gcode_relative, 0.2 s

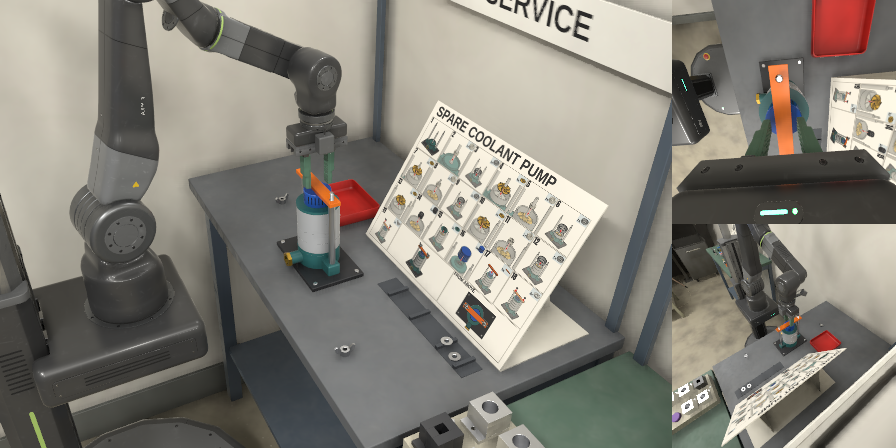R 463 3 204, 0 0 -100, 100 0 0, 36. Base. Camera -43 -1059 873, 38 74 -55, 89 -46 0

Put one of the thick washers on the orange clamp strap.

G91 G1 X4.6 Y-17.2 Z22.4
